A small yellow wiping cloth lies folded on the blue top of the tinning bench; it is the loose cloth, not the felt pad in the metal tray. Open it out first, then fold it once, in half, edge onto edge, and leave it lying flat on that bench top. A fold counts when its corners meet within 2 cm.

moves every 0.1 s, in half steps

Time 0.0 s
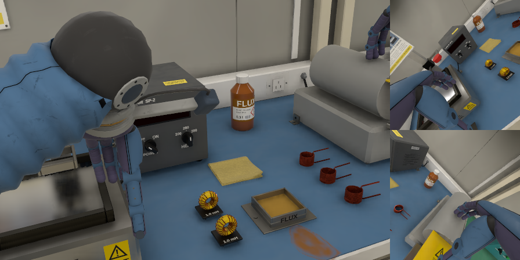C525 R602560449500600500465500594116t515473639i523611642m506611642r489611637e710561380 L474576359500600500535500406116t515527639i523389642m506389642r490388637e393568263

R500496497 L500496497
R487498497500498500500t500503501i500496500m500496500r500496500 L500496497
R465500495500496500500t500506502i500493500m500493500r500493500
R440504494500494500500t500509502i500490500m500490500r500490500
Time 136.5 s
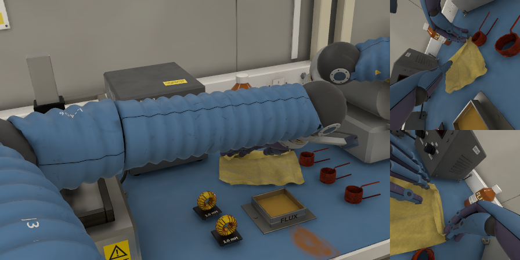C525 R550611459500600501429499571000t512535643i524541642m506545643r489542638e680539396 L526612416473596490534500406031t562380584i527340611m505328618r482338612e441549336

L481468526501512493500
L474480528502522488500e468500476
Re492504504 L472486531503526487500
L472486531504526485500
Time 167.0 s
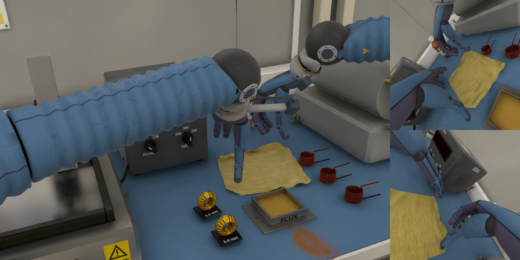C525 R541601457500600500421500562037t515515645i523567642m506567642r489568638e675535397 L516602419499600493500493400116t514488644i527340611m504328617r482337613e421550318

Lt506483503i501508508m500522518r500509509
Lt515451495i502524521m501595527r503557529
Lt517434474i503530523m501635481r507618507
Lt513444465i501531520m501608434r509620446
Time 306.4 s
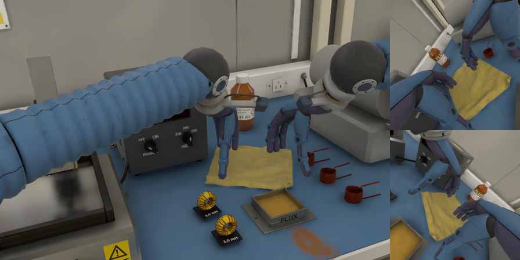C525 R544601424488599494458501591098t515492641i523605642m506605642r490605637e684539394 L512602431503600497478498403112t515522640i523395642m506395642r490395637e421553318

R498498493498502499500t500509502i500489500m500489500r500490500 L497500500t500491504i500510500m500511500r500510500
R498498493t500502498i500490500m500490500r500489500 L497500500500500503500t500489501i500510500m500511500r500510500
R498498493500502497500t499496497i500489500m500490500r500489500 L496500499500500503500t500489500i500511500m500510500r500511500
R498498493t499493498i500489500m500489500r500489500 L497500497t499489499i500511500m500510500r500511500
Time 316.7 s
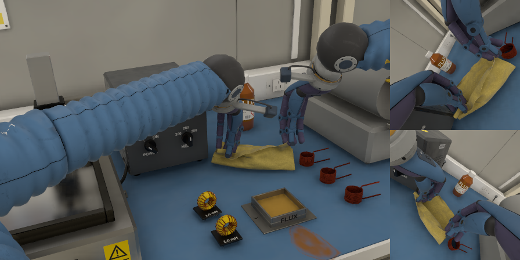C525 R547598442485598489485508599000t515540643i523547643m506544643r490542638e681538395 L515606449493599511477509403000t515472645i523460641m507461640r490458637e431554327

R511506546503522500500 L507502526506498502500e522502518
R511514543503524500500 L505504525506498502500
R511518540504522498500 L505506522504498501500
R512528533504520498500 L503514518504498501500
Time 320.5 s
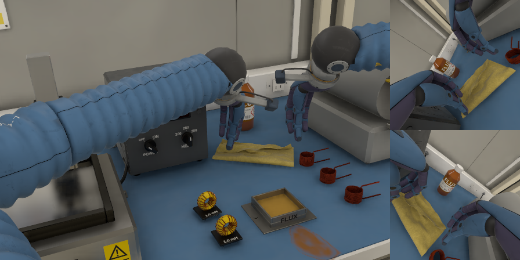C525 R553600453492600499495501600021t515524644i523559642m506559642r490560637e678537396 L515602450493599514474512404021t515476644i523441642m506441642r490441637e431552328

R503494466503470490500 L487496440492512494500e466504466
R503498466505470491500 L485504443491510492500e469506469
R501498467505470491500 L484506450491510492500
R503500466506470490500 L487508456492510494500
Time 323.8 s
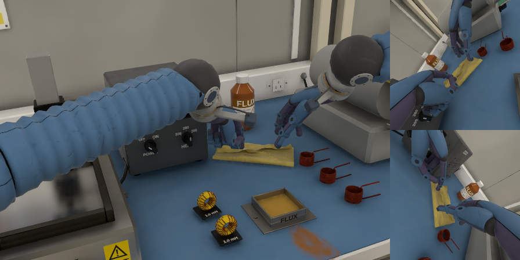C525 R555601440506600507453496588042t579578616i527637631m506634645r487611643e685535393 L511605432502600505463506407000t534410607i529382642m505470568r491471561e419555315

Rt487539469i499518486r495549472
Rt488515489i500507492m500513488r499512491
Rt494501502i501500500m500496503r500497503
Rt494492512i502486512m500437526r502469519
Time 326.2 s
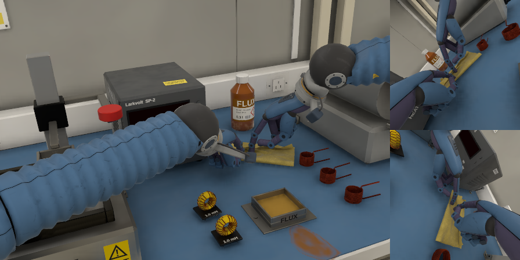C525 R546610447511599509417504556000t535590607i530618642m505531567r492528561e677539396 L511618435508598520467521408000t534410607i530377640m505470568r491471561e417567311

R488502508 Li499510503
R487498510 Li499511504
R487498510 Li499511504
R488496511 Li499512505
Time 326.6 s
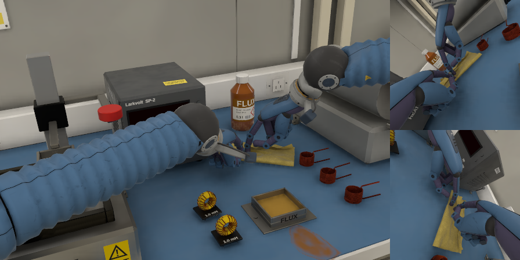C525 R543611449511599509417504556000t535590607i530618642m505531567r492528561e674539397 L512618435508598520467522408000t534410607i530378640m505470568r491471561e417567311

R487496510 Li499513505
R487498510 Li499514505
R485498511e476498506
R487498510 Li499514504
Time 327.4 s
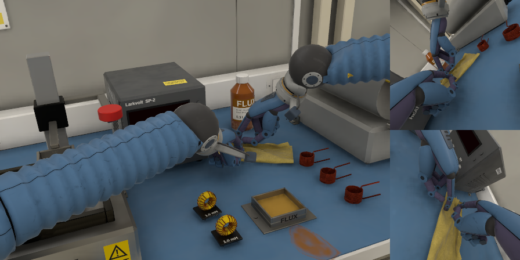C525 R537612454511599509417504556000t535590607i530618642m505531567r492528561e667539399 L512617436508598521467522408000t534410607i530381642m505470568r491471561e417567311

R487496510 Li498514504
R487496510
R487498510 Li498514504
R487498513
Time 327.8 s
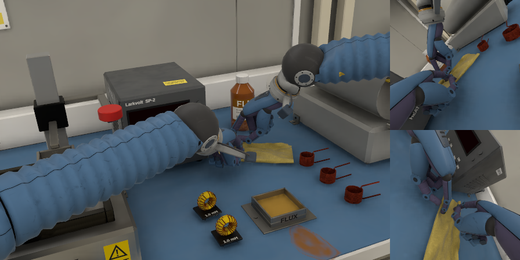C525 R534611457511599509417504556000t535590607i530618642m505531567r492528561e664539400 L512617436508597521467522408000t534410607i529382642m505470568r491471561e417567311

R488496514
R488496511 Li499513504
R488494508
R492486504
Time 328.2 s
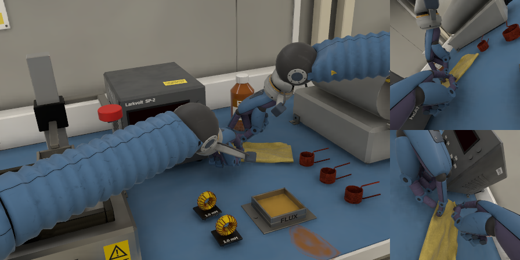C525 R532611460511599509417504556000t535590607i530618642m505531567r492528561e661540401 L512617436508597521467522408000t534410607i530382642m505470568r491471561e417567311

R498474499
R503462497
R503460497
R500472497 Li498512504
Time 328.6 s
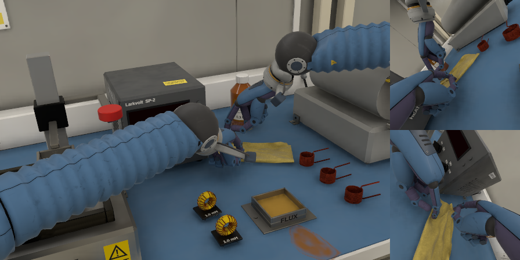C525 R531605460511599510417504556000t535590607i530618642m505531567r492528561e661537401 L512617435508597521467522408000t534410607i530382642m505470568r491471561e417567311

hold
hold
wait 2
R501496498
R503496500
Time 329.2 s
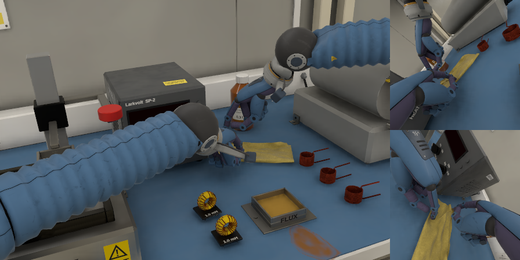C525 R531604460511599509417504556000t535590607i530618642m505531567r492528561e661536401 L512617435508597521467522408000t534410607i529382642m505470568r491471561e417567311

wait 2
Li499512504
hold
R500498497
R497502485499502504500
R495508472499504507500
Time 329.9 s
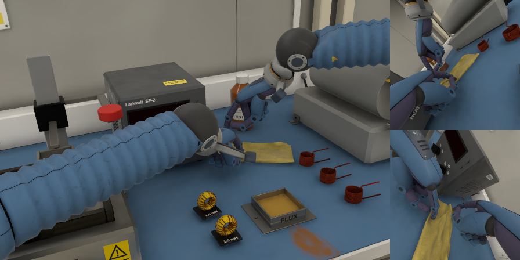C525 R531604459509599509417503556000t535590607i530618642m505531567r492528561e662537400 L512617435508597521467522408000t534410607i530382642m505470568r491471561e417567311

R495512472499506507500
R495514481
R498518490
R498520496
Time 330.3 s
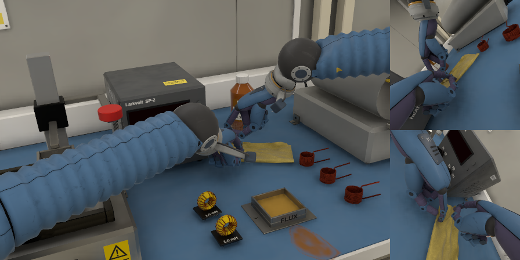C525 R530608455507599509419500558000t535590607i530618642m505531567r492528561e663539400 L512617435508597521467522408000t534410607i530382642m505470568r491471561e417567311

R498518496 Li498511503
R498516499
R497510503
R496502507e487502503
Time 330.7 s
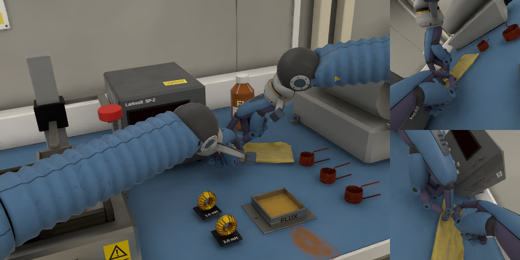C525 R530612455507599508419500558000t535590607i530618642m505531567r492528561e662541401 L512617435508597521467522408000t534410607i529382642m505470568r491471561e417567311

R497496510
R495496512
R495498512
R497498510 L500510497495500503500i499511504
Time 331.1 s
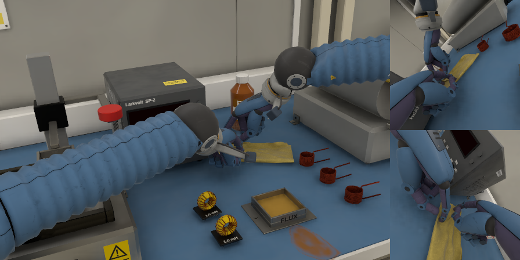C525 R529612457507599508419500558000t535590607i530618642m505531567r492528561e660541401 L512617435508597521467522408000t534410607i529382642m505470568r491471561e417567311

R497496510
R497496510
R497498510
R497498510 Li499511503
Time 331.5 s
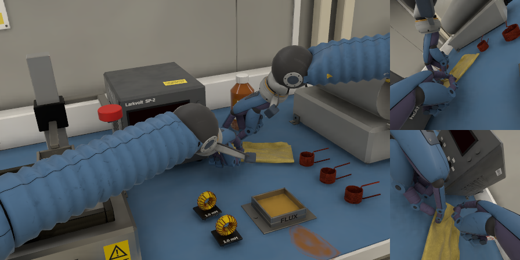C525 R528612460507599508419500558000t535590607i530618642m505531567r492528561e659541401 L512617435508597521467523408000t534410607i529382642m505470568r491471561e417567311

R495496512 L500510497
R495496509
R496500505 Li499510503
R500502500
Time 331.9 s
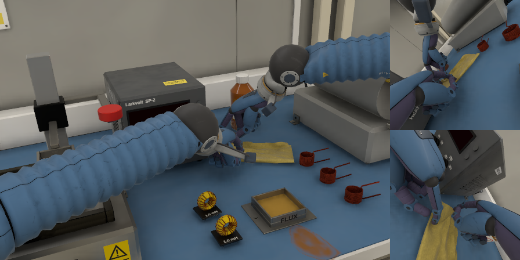C525 R527612462507599508419500558000t535590607i530618642m505531567r492528561e658541402 L512617436508597521467523408000t534410607i529382642m505470568r491471561e417567311

R501502498
hold
hold
R501498498500500500500
R500488497i499499500
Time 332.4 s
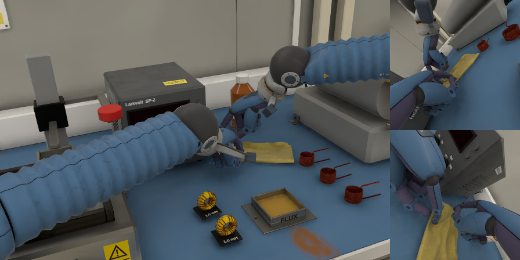C525 R527613462506599509419500558000t535590607i530619642m505531567r492528561e658542402 L512617435508597521467523408000t534410607i529382642m505470568r491471561e417567311

R500476497
R503462497
R509458495500502500500
R525468489500508500500i501500500
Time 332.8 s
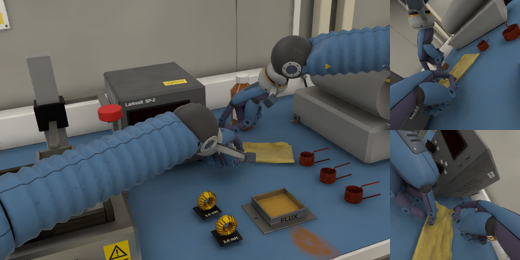C525 R528606462506599509419500559000t535590607i529618642m505531567r492528561e659539401 L512617436508597521467523408000t534410607i530382642m505470568r491471561e417567311

R541486482500514500500
R556494476500520500500
R563494472500524500500e547486487
R561492473500524500500e544490487
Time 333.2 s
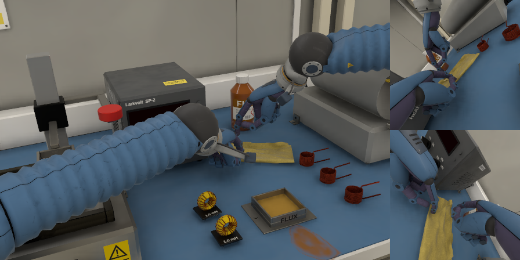C525 R539605457507599508428499569000t535590607i530618642m505531567r492528561e669536399 L512617435508597521467523408000t534410607i529382642m505470568r491471561e417567311

R555492475498520499500e535496490
R542498481498516499500
R529492487500512500500 Li500510504
R516498493
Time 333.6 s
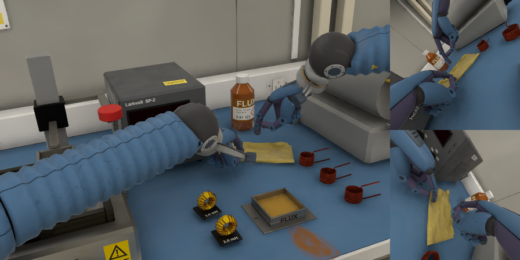C525 R548604453508599507437499578000t535590607i530618642m505531567r492528561e677535396 L512617436508597521467522408000t534410607i529382642m505470568r491471561e417567311

hold
hold
hold
R517496483498502499500 L500490497
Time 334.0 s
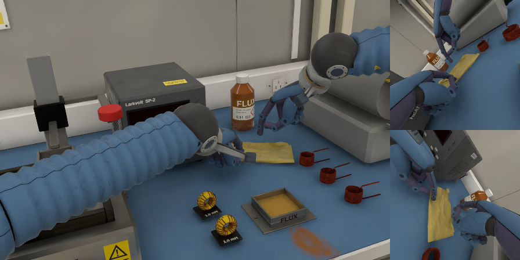C525 R549604453508599507438500578000t535590607i530618642m505531567r492528561e678535396 L512617435508597521467523408000t534410607i530382642m505470568r491471561e417567311

R536496470497502497500 L505472497
R541496466495500496500 L535470493493502505500i499506502e518474528
R534498471 L564478488493504505500i500496498
R520498483 L577490486495504503500i500492497
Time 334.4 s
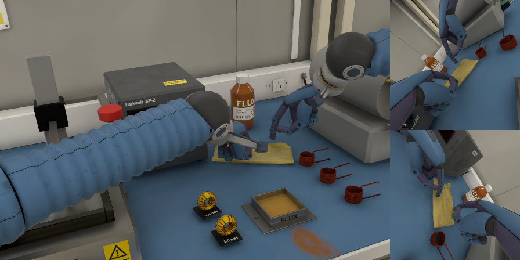C525 R556604447510599504438503579000t535590607i530618642m505531567r492528561e685535393 L516613435507598518466520408000t534410607i529391645m505470568r491471561e420563315

R508500494 L573498488494504501500i501492497
R498512496 L549510491
R497524497 L522522495i500498499
R497526497 L507524495e508512506
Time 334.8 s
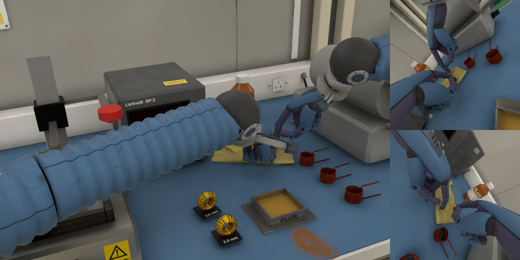C525 R557607446510599504438503579000t535590607i530618642m505531567r492528561e685536393 L529616432506599515464516408000t534410607i530382642m505470568r491471561e425565320

R498520499 L501518496
R500514497 Li500503501
R498512499
R501506506 L498506499i500506503
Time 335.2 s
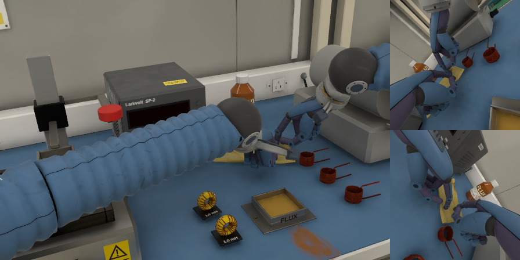C525 R557611446510599504438503579000t535590607i530618642m505531567r492528561e685538393 L530617432507598516464518408000t534410607i530377640m505470568r491471561e425566320

R501500511 L498506499i500507503
R501496514 Li500508503
R501496514e489496504 Li500509503
R503496515 Li500509504
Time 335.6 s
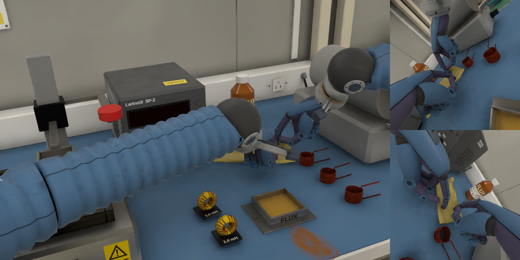C525 R558612449510599504438503579000t535590607i530618642m505531567r492528561e685538393 L530617432507598517464518409000t534410607i530378640m505470568r491471561e425566320

R501496514 Li499510504
R501498514 Li499511504
R503496515 L498506496495502503500
R503496515 Li499512504
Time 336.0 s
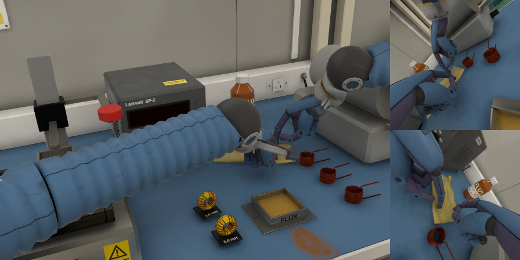C525 R559612453510599504438503579000t535590607i530618642m505531567r492528561e684538394 L530617433507598517464518409000t534410607i530378641m505470568r491471561e425566320

R503496513 Li499513504
R501500506 L498508496
R500502500 Li499513505
hold
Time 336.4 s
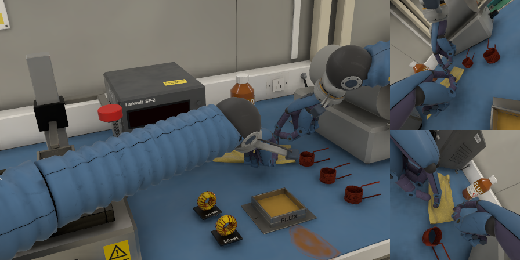C525 R559612455510599504438503579000t535590607i530618642m505531567r492528561e684538394 L530617433507598517463518409000t534410607i529380641m505470568r491471561e425566320

R498496499 Li500513505
R498488499i499500500
R498474499
R496456499 Li499513504
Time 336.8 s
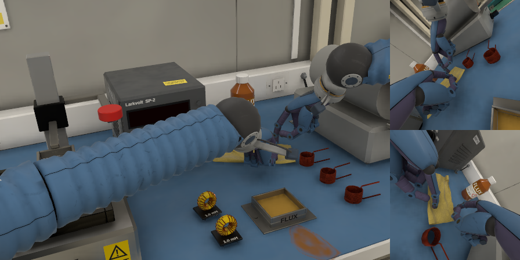C525 R559610455510599504438503579000t535590607i529618642m505531567r492528561e684537394 L530617433508598517463519409000t534410607i530381642m505470568r491471561e425566320

R493448499 Li499514504
R491464498
R496484499
Li499513503
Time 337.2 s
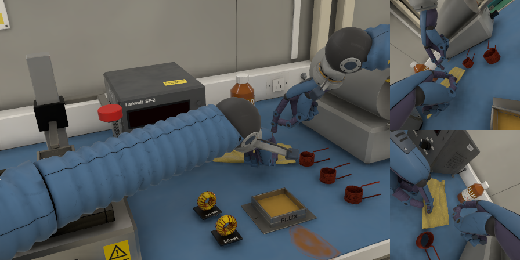C525 R558603455510599504438503579000t535590607i529618642m505531567r492528561e684535394 L530617433508598517463519409000t534410607i530382642m505470568r491471561e425566320

R500496497
R495496496 L498506496
R480496499501494498500 L497490497
R460496501501490498500 L491472498
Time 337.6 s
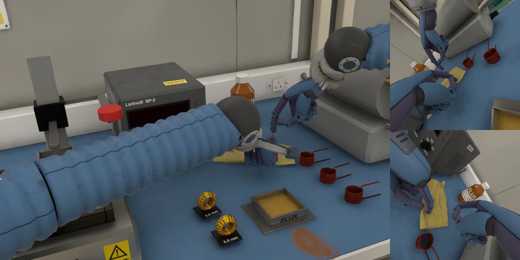C525 R556603455510599504437503578000t535590607i529618642m505531567r492528561e682535394 L530616433507598517463518409000t534410607i530388643m505470568r491471561e425565320

R440496500501486498500 L465474502497498503500i499506502
R426496501501482498500e432500522 L435484506502496501500i500495499
R418496502501480498500e428500521 L423496508503496500500i501490498
R418496502500480500500e427504519 L425502508504496498500i501490497
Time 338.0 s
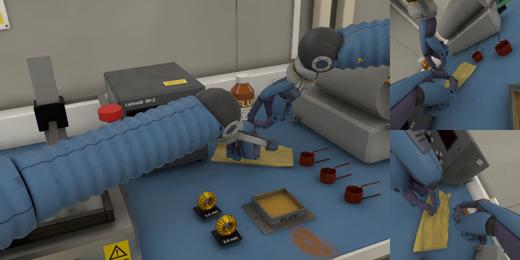C525 R542603456511599506428504569000t535590607i529618642m505531567r492528561e670534398 L518613434506598517465518408000t534410607i529388644m505470568r491471561e420563315

R431508502500482500500 L452514504i500494498
R448518501503486500500 L476526501i500497499
R472526500502492501500 L493524499
R491530498 L498514499
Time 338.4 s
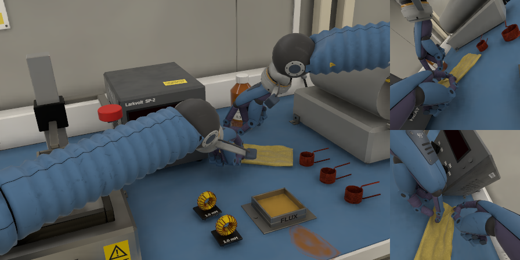C525 R530607457510599507421504561000t535590607i529618642m505531567r492528561e660536401 L512617435507598519466520408000t534410607i530379641m505470568r491471561e418566312

R503526500 L503512497
R502518501 Li499505502
R499508504 Li499507503
R497500510 L498506499
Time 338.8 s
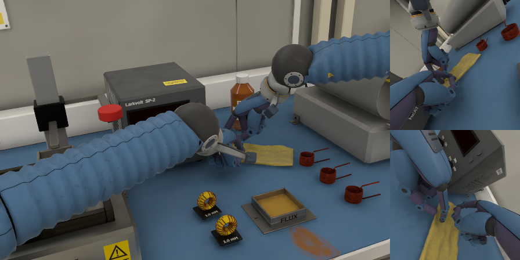C525 R530612457510599507421503561000t535590607i529618642m505531567r492528561e659539401 L512618435507598520466521408000t534410607i530377640m505470568r491471561e417567311

R497496513 Li500509503
R495498512 L500506497i499510503
R497498510 L500506497496498502500i499510504
R495496512 Li499511504
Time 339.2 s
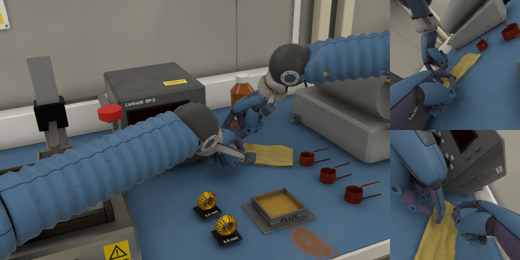C525 R529612460510599507421503561000t535590607i529618642m505531567r492528561e658539402 L512618436508598520467522408000t534410607i530378640m505470568r491471561e417567311

R495496512i501500500 L500506497i498512504
R495496512 Li498512504
R497496513 Li498512504
R498496512i500501500 Li498513505
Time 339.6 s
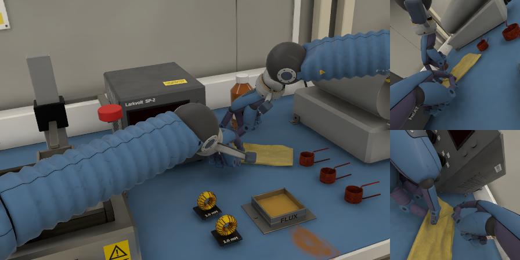C525 R528612463510599507421503561000t535590607i530618642m505531567r492528561e656540402 L512618436508598520467522408000t534410607i530379641m505470568r491471561e417568311

R498498506
R499500502 Li498514505
Ri499500500
R501498498
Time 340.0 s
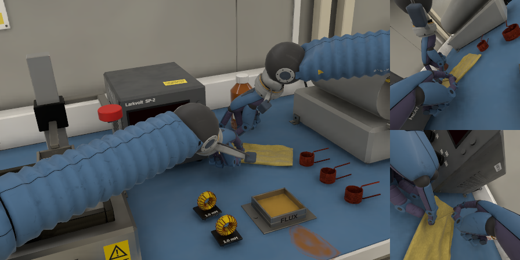C525 R528612464510599508421503561000t535590607i530619642m505531567r492528561e655540402 L512617436508598521467522408000t534410607i530380641m505470568r491471561e417568311

R501488498 Li498514504
R501474498 Li498515504
R508452499
R514442499 Li498514504
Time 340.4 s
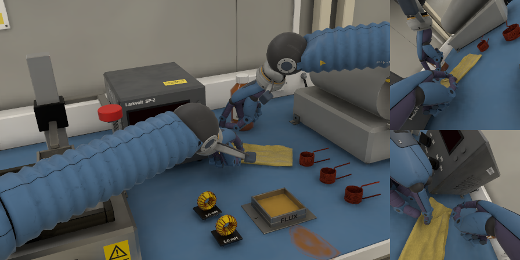C525 R529605465510599508421503561000t535590607i529619642m505531567r492528561e656538402 L512617436508597521467522408000t534410607i529382642m505470568r491471561e417568311

R511460499
R504486498
Li499513504
hold
R503496497
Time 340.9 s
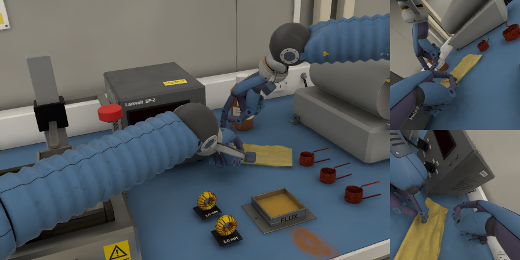C525 R530602464510599507421503561000t535590607i529619642m505531567r492528561e658536401 L512617436508597521467522408000t534410607i529383642m505470568r491471561e417568311

R516496487498502499500 Li499512504
R535496474497504500500
R550498461494506501500e547496490 L501510496
R561500455493508502500 Le508492512
